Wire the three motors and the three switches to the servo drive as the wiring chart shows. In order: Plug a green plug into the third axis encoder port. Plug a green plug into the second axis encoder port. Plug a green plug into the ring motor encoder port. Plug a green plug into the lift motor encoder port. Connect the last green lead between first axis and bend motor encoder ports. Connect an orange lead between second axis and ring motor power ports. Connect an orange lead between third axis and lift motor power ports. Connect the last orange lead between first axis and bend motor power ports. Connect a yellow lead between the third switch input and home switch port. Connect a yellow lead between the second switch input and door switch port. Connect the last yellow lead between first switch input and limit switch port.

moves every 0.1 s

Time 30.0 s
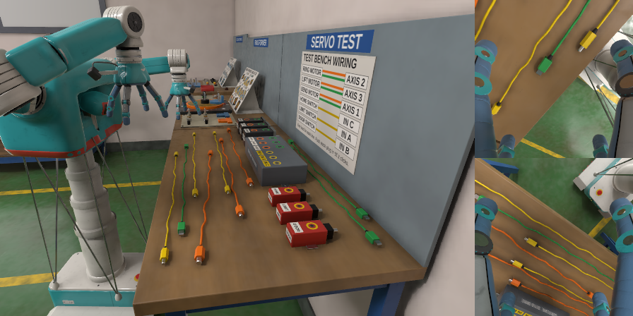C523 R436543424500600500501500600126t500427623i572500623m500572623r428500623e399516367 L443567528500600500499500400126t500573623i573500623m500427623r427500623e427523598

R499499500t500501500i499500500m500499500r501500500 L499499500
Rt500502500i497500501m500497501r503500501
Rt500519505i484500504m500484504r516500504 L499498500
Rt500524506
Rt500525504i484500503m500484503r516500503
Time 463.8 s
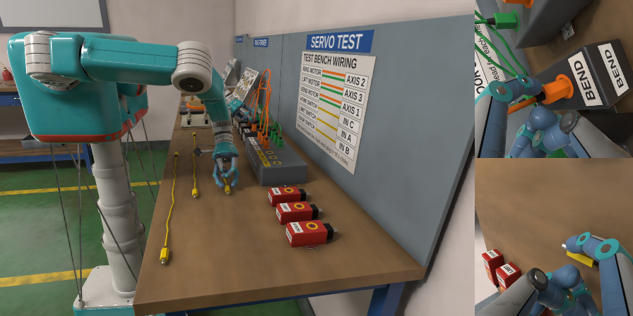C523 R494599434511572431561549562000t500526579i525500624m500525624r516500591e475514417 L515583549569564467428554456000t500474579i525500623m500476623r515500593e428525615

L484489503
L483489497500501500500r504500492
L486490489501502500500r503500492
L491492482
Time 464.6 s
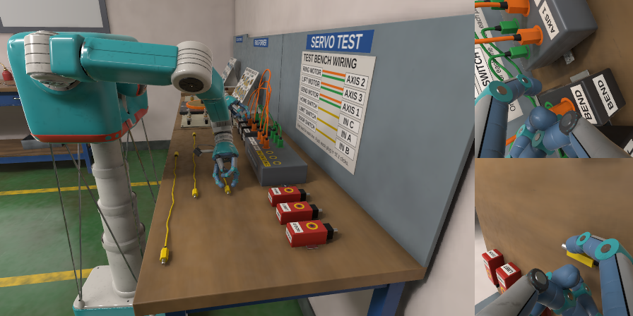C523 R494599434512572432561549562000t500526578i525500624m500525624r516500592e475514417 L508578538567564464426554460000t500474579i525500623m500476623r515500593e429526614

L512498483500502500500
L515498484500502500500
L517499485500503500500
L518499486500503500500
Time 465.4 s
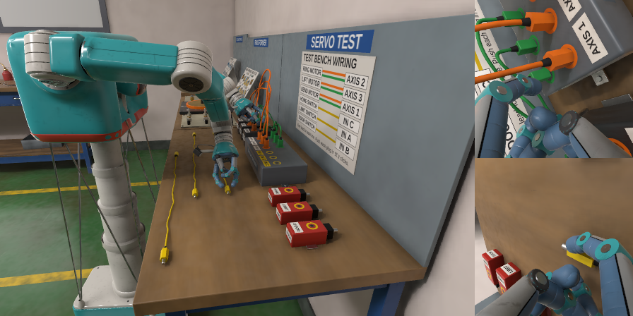C523 R494599434512572431561549562000t500526578i525500624m500525624r516500592e474513417 L522579527563566459423553466000t500474578i525500623m500476623r515500593e444525602

L517501492
L515501493500502501500
L512500495
L509499496501501500500e508494491
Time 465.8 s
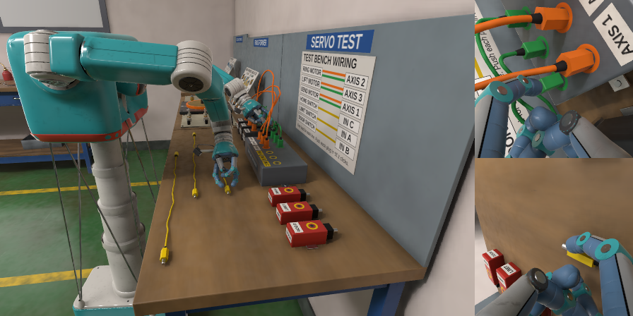C523 R494599434512572432561549562000t500526579i525500624m500525624r516500591e474513417 L530580524560567456420552470000t500474579i524500623m500476623r515500593e449523596

L504499497i501500500
hold
L499499500500500500500
L499499500r503500491
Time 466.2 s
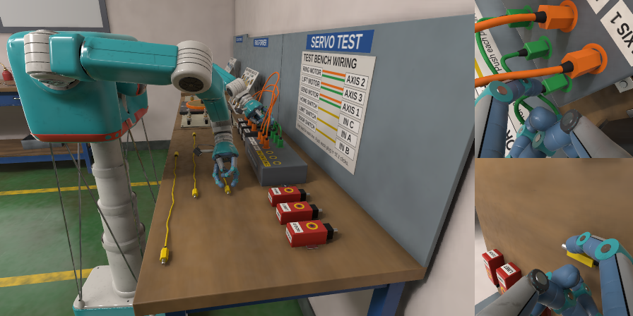C523 R494599434511572431561549562000t500526578i525500624m500525624r516500592e474513417 L531580523560567456420553471000t500474579i524500623m500476623r515500592e450522595

hold
hold
hold
hold
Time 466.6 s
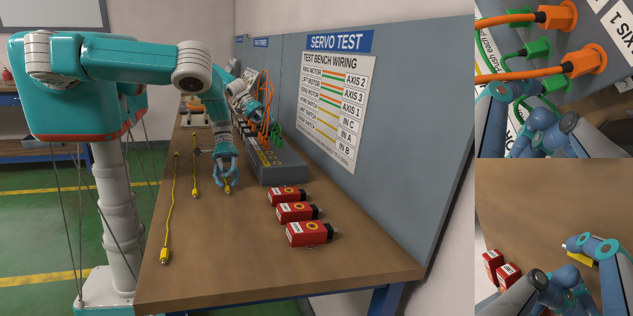C523 R494599434511572431561549562000t500526578i525500624m500525624r516500592e475513417 L531581523560567456420553471000t500474578i525500623m500476623r515500592e450522595

L499499500
L499500500
hold
L499499500
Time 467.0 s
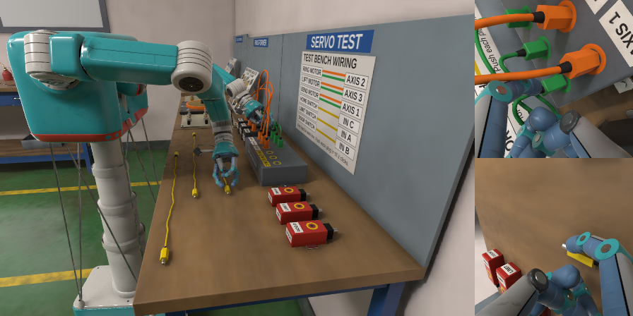C523 R494599434511572431561549562000t500526578i525500624m500525624r516500592e475513417 L531581523560567456420553471000t500474579i525500623m500476623r515500592e450522595

hold
hold
hold
L500499499
L502500498
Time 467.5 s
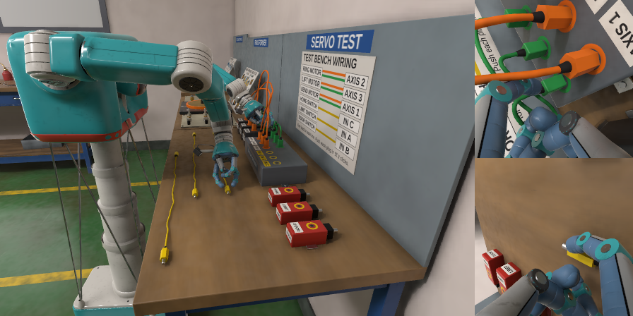C523 R494599434511572431561549562000t500526578i525500624m500525624r516500592e474513417 L531581523560567456420552471000t500474578i525500623m500476623r514500592e450523595

L503500497
L503500497
L504500496
L504500496
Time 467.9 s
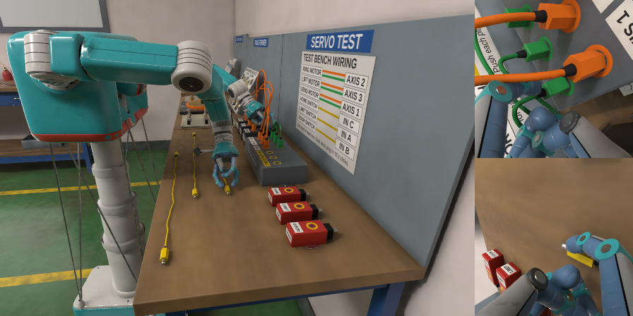C523 R494599434511572431561549562000t500526578i525500624m500525624r516500591e474513417 L533582522560567456420552471000t500474579i525500623m500476623r515500592e451523593

L504500496
L503500496
L503499496
L502499497
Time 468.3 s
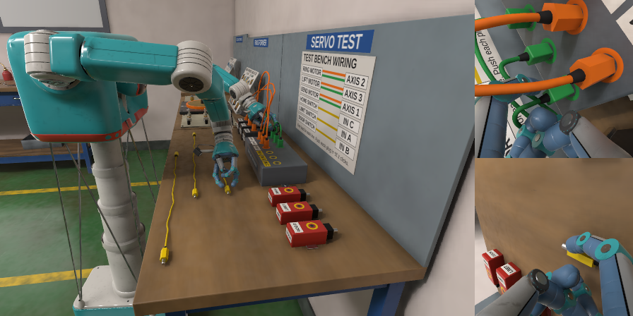C523 R494599434511572431561549562000t500526578i525500624m500525624r516500592e474513417 L535582520560567456420552471000t500474578i525500623m500475623r514500592e453524591

L501499498
hold
hold
hold
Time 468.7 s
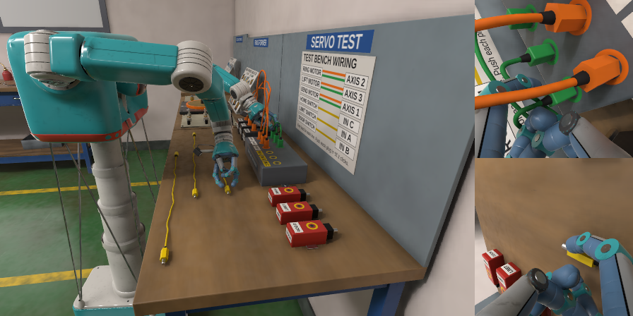C523 R494599434511572431561549562000t500526578i525500624m500525624r516500591e474513417 L535583520560567456420553471000t500474578i525500623m500475623r515500592e453524590

Li497500500m500503500
Li494500501m500506501
Li494500501m500506501
Li493500500m500507500
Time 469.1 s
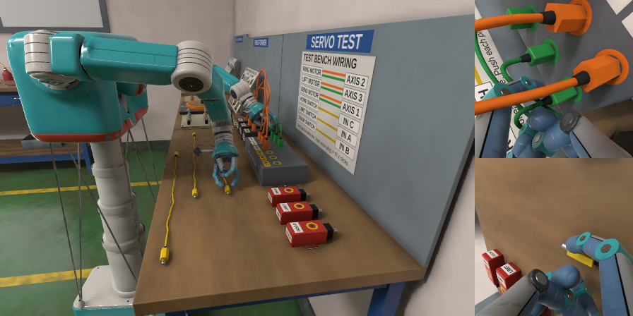C523 R494599434511572431561549562000t500526578i525500624m500525624r516500592e474513417 L535583520560567456420553471000t500474579i521500624m500479624r515500592e453524590

Li491500498m500509498
Li490500498m500510498
Li490500497m500510497
Li490500497m500510497
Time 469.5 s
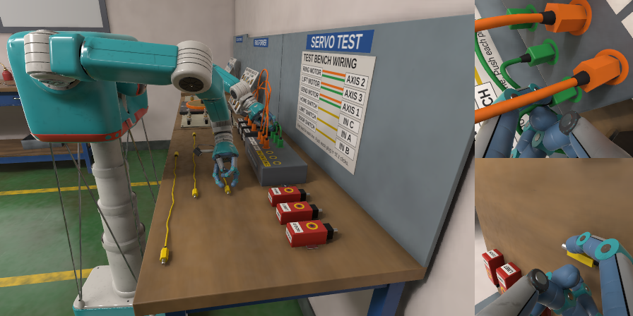C523 R494599434511572431561549562000t500526578i525500624m500525624r516500592e474513417 L535583520560567456420553471000t500474578i511500622m500487623r514500592e453524590

Li490500496m500510496
Li490500496m500510496
Li490500495
hold
hold
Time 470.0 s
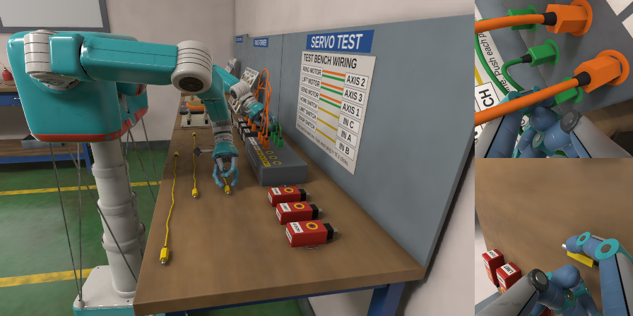C523 R494599434511572432561549562000t500526578i525500624m500525624r516500592e474513417 L535582519560567456420553471000t500475578i509500623m500487623r515500592e453524590

L500500501
L500501501
L499502500
hold
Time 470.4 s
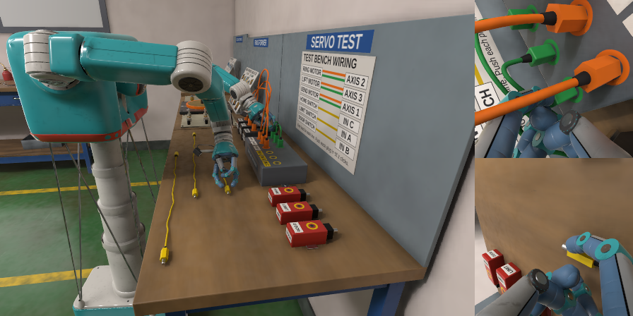C523 R494599434512572432561549562000t500526578i525500624m500525624r516500592e474513417 L535582519560566456420553471000t500475578i509500623m500487623r514500593e453524590

L499503500t500502506r504500491
L500504500
hold
L500505501
L499506501t500502507
L499507501
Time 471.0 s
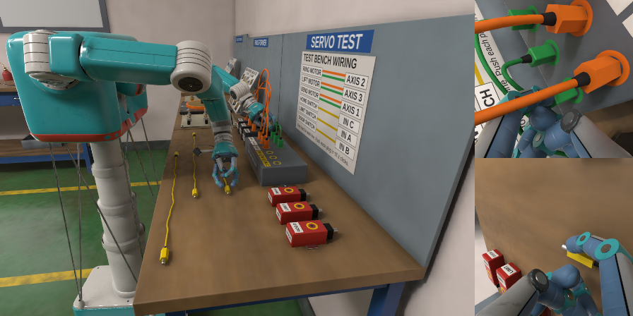C523 R494599434512572432561549562000t500526578i525500624m500525624r516500592e474513417 L535583519561566456421553470000t500475579i509500623m500488623r515500592e453524590

hold
L500508501
hold
L500509501
hold
L500510501
L500511501
L500512501
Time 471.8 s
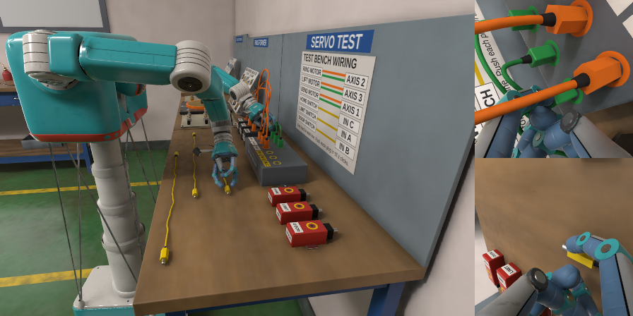C523 R494599434512572432562549562000t500526579i525500624m500525624r516500591e474513417 L535583519561565455421554470000t500475579i509500622m500488623r515500593e453525590

L501500500500500500500r504500491
R501500500 L501500501501500501500
L501500500
hold
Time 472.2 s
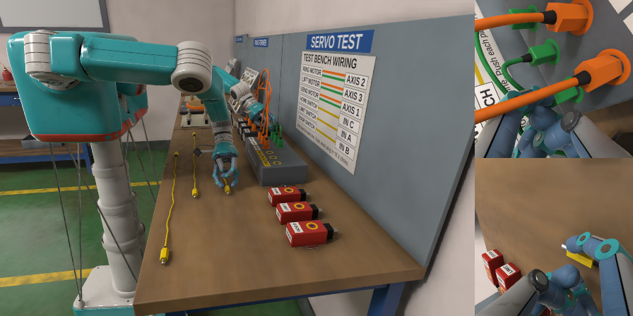C523 R494599434512572432561549562000t500526578i525500624m500525624r516500592e474514417 L536582519561566455421553471000t500475579i509500622m500488623r515500593e453524590

hold
Lt500502506r504500492
Lt500502505i496500497m500503498
L499500500501499501500i506500500m500494500
Lt500502506
Li506500500m500494500
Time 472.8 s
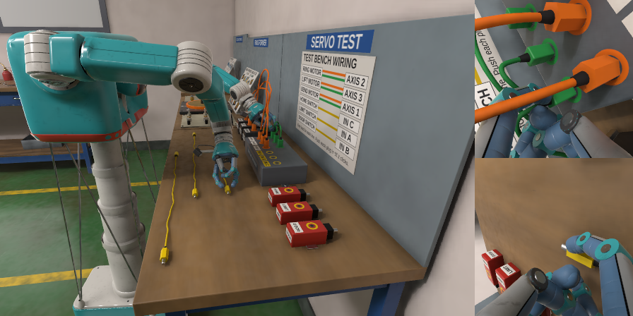C523 R494599434511572432561549562000t500526579i525500624m500525624r516500591e474514417 L536583520560567456420553470000t500475579i513500622m500485623r515500593e453524590

Li506500499m500493499
Lt500502506i506500499m500492500
Li508500500m500491501
Li510500502r503500492
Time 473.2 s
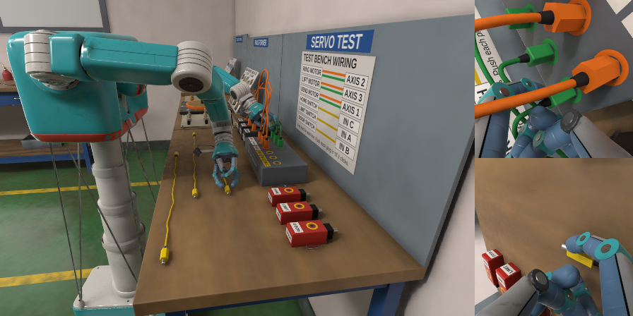C523 R494599434511572432561549562000t500526578i525500624m500525624r516500592e474513417 L536583520560567457420553470000t500475579i521500621m500478622r515500593e453524590

hold
hold
Lt500502506
hold
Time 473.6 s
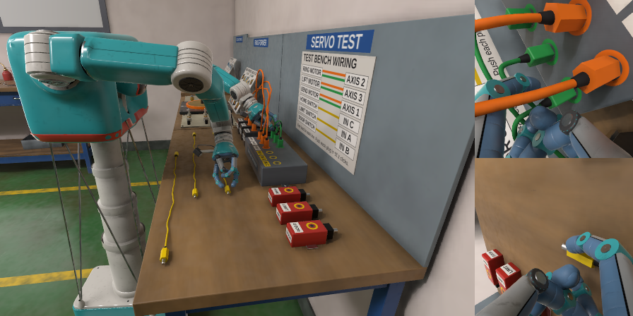C523 R494599434511572432561549562000t500526578i525500624m500525624r516500591e474513417 L536583519560567456420553470000t500474579i526500623m500477622r515500593e453524590

hold
Lt500502506
hold
L496497503t500502506
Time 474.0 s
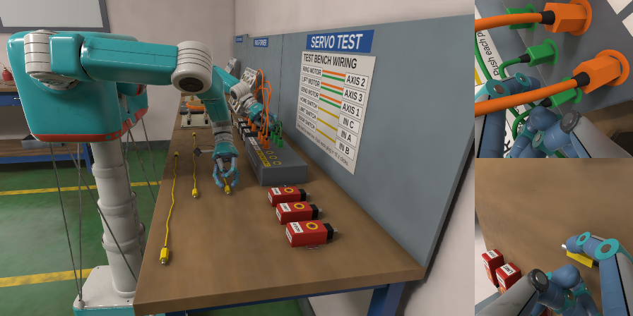C523 R494599434511572432561549562000t500526578i525500624m500525624r516500591e474513417 L536583519560567456420553470000t500474579i527500623m500477622r515500593e453524590

L492494506500500501500
L486492509r503500492
L479491512500500500500
L473492515499498499500
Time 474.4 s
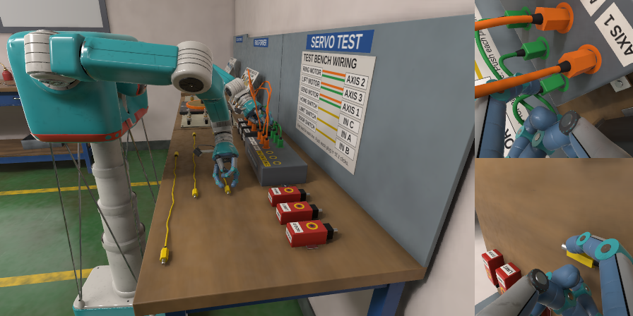C523 R494599434511572432561549562000t500526578i525500624m500525624r516500592e474513417 L529580524560567457420552470000t500474579i527500623m500474623r515500593e449523596

L469493516499496498500
L468495517499496498500
L469496516499495499500
L469495516499495499500
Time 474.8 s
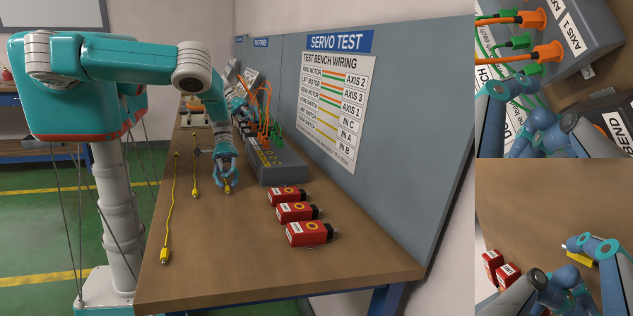C523 R494599434511572431561549562000t500526578i525500624m500525624r516500591e474514417 L517578530564565460423554464000t500474579i527500623m500474623r515500593e438526607

L470494516499496499500e477497520
L470492517500497500500
L470491517500497501500
L472491518501498501500r503500491
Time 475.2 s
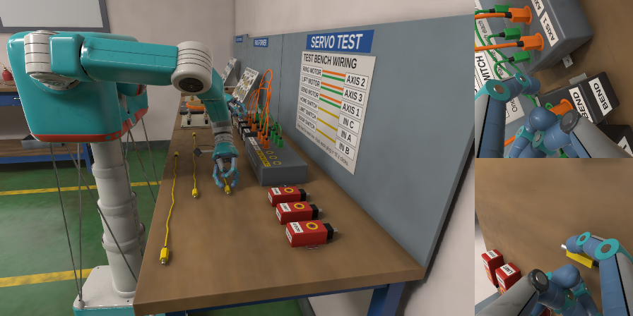C523 R494599434511572431561549562000t500526578i525500624m500525624r516500592e475514417 L502575539567565463426553460000t500474579i527500623m500474623r515500592e428523615

L474492520503500501500
L477493519507503503500
L480493517511505506500
L484494514513506509500
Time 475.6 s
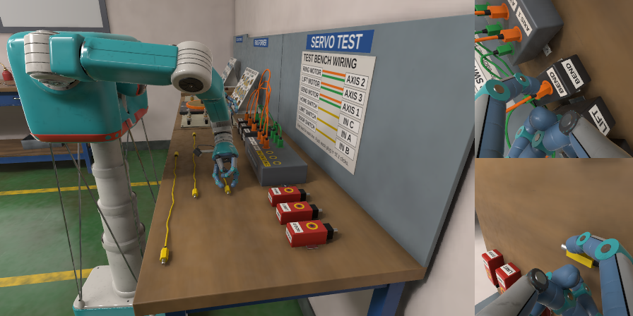C523 R494599434511572431561549562000t500526578i525500624m500525624r516500591e475514417 L492573547561573469421553470000t500474579i527500623m500474623r515500592e420515621

L488495510513507509500
L490495509513507509500
L490496508514507510500
L492496507513507510500
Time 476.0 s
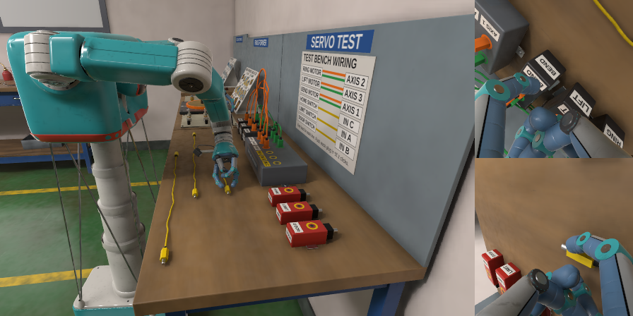C523 R494599434512572431561549562000t500526578i525500624m500525624r516500592e474514417 L488572551546586479411545489000t500474579i527500623m500474623r515500592e422506620

L493496507513507509500
L492497508513507509500
L492497508513507510500
L493496508513506510500e513490491
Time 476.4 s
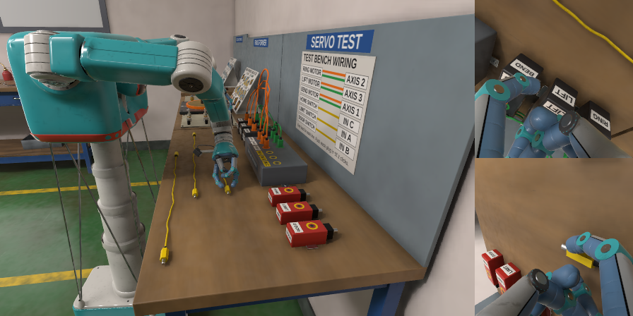C523 R494599434512572431561549562000t500526578i525500624m500525624r516500592e474514417 L484572555531595493405532506000t500474578i527500623m500474623r514500592e427503617

L493496508513506510500
L492497510514506509500
L492498512514506509500
L491499513513505510500
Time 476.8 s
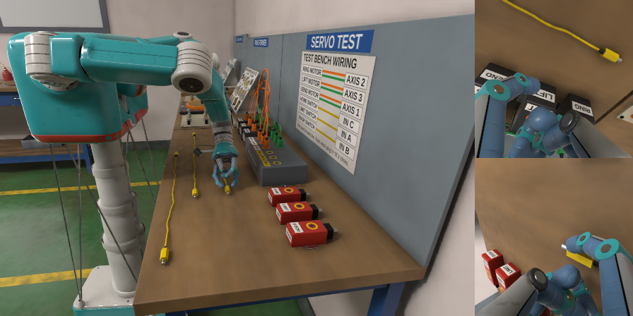C523 R494599434511572431561549562000t500526579i525500624m500525624r516500591e475514417 L481572560517598510403515520000t500474579i527500623m500474623r515500592e432500613

L492500513513505509500
L492502513514506509500
L493503512514506509500
L493504513513506509500
